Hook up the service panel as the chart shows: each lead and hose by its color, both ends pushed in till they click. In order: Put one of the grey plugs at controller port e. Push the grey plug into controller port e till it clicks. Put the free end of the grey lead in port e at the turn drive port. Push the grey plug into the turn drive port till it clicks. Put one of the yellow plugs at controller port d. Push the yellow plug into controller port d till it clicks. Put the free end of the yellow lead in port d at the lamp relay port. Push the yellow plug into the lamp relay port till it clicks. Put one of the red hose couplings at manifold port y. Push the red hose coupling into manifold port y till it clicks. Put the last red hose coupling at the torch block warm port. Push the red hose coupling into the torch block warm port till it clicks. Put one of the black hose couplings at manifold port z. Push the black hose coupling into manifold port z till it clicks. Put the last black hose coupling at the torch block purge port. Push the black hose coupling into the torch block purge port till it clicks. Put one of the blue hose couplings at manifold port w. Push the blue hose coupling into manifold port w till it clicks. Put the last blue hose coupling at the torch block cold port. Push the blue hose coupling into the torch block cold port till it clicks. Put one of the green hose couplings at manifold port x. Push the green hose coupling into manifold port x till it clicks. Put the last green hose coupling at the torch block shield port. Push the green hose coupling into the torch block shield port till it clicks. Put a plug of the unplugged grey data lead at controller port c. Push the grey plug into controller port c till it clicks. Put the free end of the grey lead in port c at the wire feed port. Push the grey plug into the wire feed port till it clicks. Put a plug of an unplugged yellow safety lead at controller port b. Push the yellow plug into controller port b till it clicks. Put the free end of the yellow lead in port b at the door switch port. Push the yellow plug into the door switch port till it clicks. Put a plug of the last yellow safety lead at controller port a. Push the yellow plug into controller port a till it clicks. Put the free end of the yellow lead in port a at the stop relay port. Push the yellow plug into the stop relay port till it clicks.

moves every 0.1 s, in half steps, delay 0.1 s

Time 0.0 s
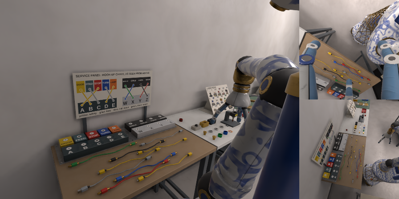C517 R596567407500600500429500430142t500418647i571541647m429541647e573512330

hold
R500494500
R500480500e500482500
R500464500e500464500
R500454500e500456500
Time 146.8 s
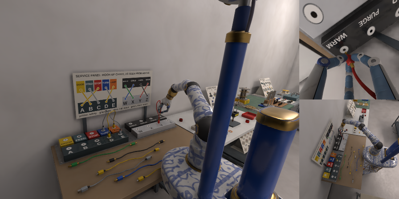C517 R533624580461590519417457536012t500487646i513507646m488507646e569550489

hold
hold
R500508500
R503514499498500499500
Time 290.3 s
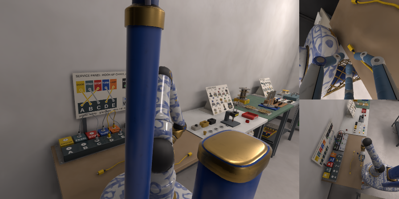C517 R512632417441559445542580542027t500479647i519511647m481511646e515524428

hold
R494506494
R486512488500498500500
R476518482
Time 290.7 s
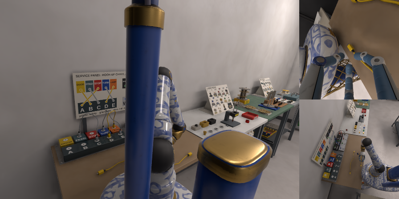C517 R510633415441560445542580542027t500479647i519511647m481511646e515525428

R471524476
R469526474502498501500
R471526476
R477522480501500498500
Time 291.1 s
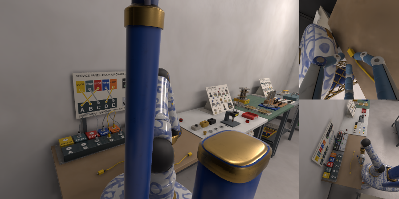C517 R504639410442559445541580543027t500479647i519511647m481511646e513527430

R484518484
R491514489
R494508494
R498504499
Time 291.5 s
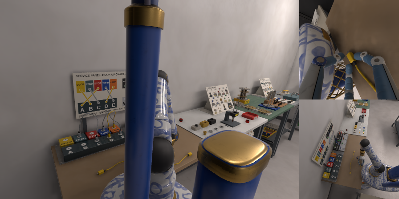C517 R501642408442560445542580543027t500479647i519511647m481511646e512528431

hold
R500500500
hold
Rt500503500i498499500m502500501
R500502500t500505500i496498500m504499500
Rt500505500i496498500m504498500
R500502500t500505500i496498500m505498500
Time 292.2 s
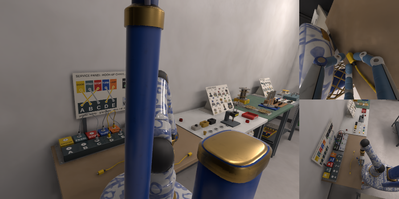C517 R501642408442560445542580543021t500482647i516509647m483509646e512529431

R500504500t500505500i496498500
Rt500505500i496498500m504498500
R498502499t500505500i500501500m500501500
Rt500505500m500502500
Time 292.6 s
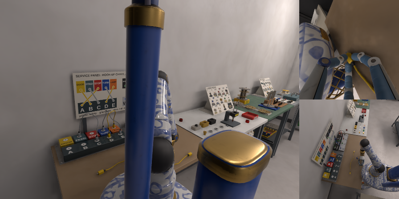C517 R501643408442560445542580543012t500489647i514506647m486506647e512529431

Rt500503500
Rt500503498i492497497m507498497
Rt500507495i487494494m513494494
Rt500510493i483492491m516492491
Rt500510494m515493492
R500498500t500509495
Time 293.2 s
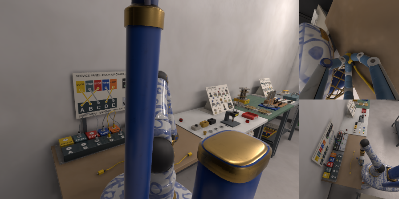C517 R501643408442560445542580543008t500492645i513506646m487505646e512529431

R502490501501500498500t500508496m515494492
R501478503502500497500
R493464503506500492500
R481452504509500487500
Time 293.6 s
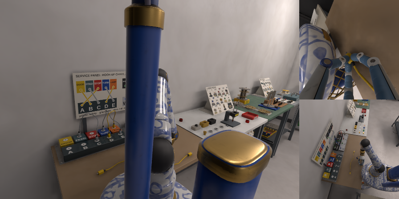C517 R501640408443562446544578544008t500493645i513506646m487505646e511526429

R449448504516500477500
R416450507521500468500
R391458512527500463500
R379466523529500460500
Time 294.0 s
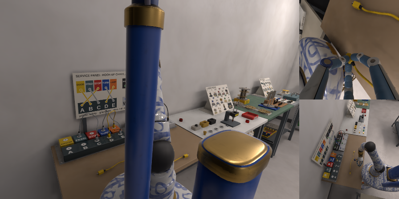C517 R484629410461582458560557556008t500493645i513506646m487505646e497505404

R379474537528502461500
R378478553530502462500
R381482567530502462500
R383486571532502463500i484494492m516495492
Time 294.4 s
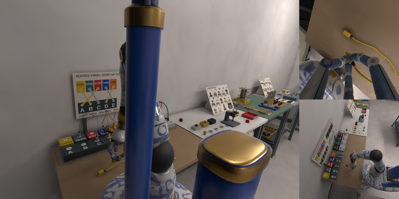C517 R460624422488597477573524564008t500493645i513506646m487505646e484501388

R382488573532502463500
R385490572532502463500
R386492573533502462500
R385492575533502462500
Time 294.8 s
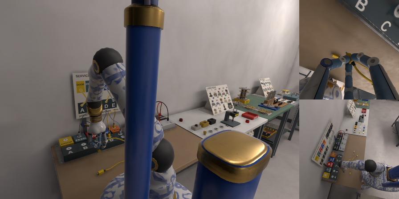C517 R435621438515599499576489564007t500493645i513506646m487506646e461512383

R387494576533502462500t500506497i483494491
R395498571532502463500
R412510559529500467500
R437520544523500472500
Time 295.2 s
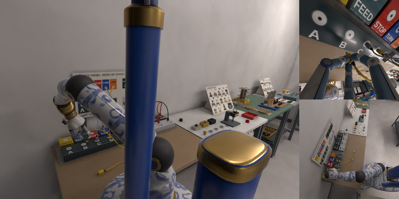C517 R412620453541589520569455557008t500493645i513506646m487506646e440538385

R468524527517500482500
R491524513508500491500
R501514506503500495500i482495491
hold
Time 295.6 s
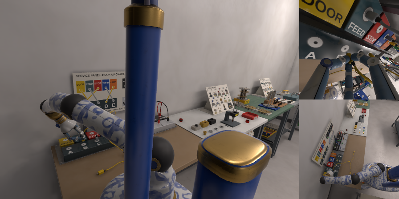C517 R408624456549583526565445553008t500493645i513506646m487506646e436550388

Rm516494492
Ri483495491
Rm517494491
hold
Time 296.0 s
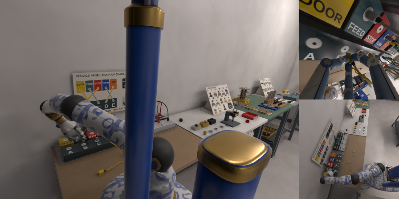C517 R408624457549583526565445553008t500493645i513506646m487506646e435550388

R502502501502500501500
R503506499506500499500
R501512498508500498500
R499516497507500500500m517495491
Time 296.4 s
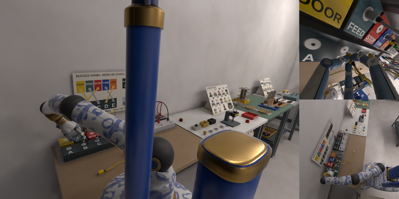C517 R408625457550582529564443551008t500493645i513506646m487506646e435551386

R501516498i482495491
R500516500
R500516500t500505497
hold
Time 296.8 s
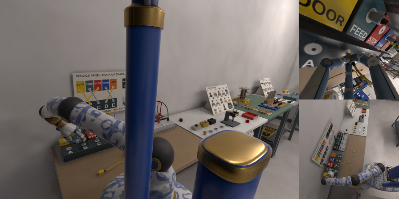C517 R408628457549581531564442550007t500494645i512507646m487507646e434552385

R502508501t500504498
hold
hold
hold
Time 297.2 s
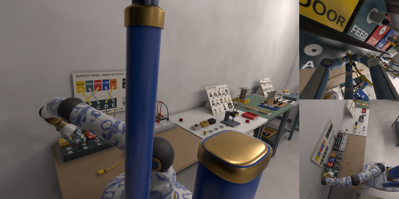C517 R408628457549581531564442550007t500494644i512508646m487507646e434552385

hold
hold
R502502501t500502499i487495493m513496494
R502498501t500501500i495498498m505498498
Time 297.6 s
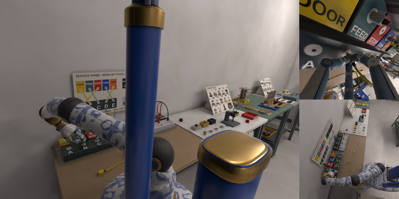C517 R408628457549581531564442550008t500494645i512507646m487507646e434552385

R502498501t500499500i500501500m500501500
R502498501499500502500i501501500m499501500
R502494501493498510500t500498500i501501500m499501500
R503488502489498519500t500497500i501501500m499501500
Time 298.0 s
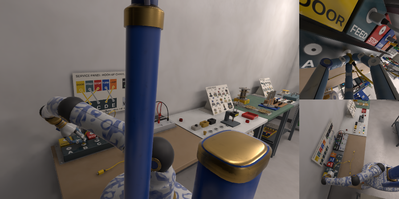C517 R408628457547583529566445551012t500492645i515508647m485508647e435549386

R507484504486498524500t500493500i503502499m496503499
R508484503485498526500t500492501m496503500
R507484504484498528500t500493501i502501500m498502500
R508486506485498526500t500495501i500500501m501500500
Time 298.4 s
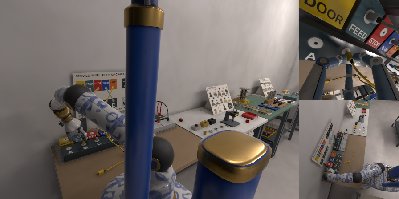C517 R409625457529593520574464557022t500484646i517510646m482510646e441537388

R507492504491500518500
R502496501
hold
hold
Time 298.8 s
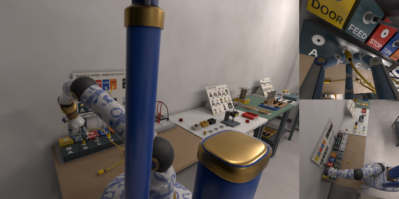C517 R410624458522596517576473559023t500481646i517510647m483510646e445533390

Rt500502501i497498500m501499501
Rt500504501i495497500m503498501
Rt500505500i495497499m504498500
Rt500506500i494497500m505497500
Rt500506500i495497500m505497500
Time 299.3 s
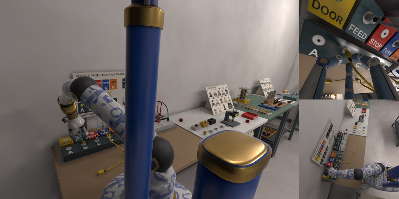C517 R410624458522596517576473559014t500486647i512507647m486508647e445533390

Rt500505500i495497500m505497500
Rt500506500m505497500
Rt500502499i497498499m502499499
Rt500507496i490494494m510494494
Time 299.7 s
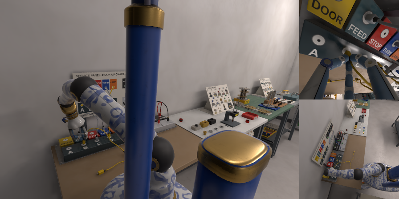C517 R410624458522596517576473559005t500491648i509505648m489506648e445533390

Rt500508496i489494494
Ri489494494m511494495
R500508500t500506497i488494493m512494494
R499514497t500507497i487493493
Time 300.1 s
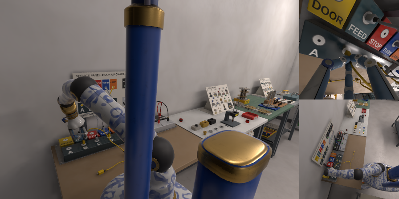C517 R410624458522596517576473559002t500494646i509504647m490505647e444533390

R499520497t500507496i486492492m514493492
R499524497t500504498i490494495m509495495
R497524498
R496520495
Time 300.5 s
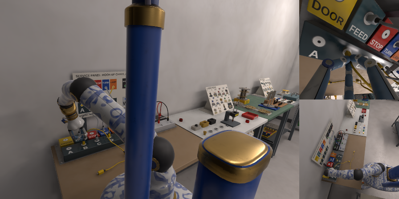C517 R409625457522596517576472559002t500495646i508505647m490505647e444534390

R497520493
R497522493
hold
hold
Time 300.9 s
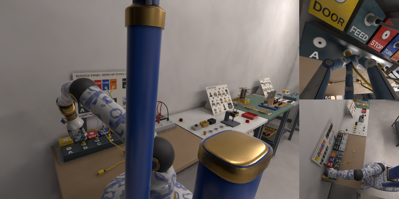C517 R409626457522596518576472558002t500496645i508507648m490507647e443535389

hold
R501512496t500501499i492493495m508494496
R501504496t500493501i500498498m501498498
R499502494t500484502i509503499m493503499
R499500494t500482501i511505499m490505499
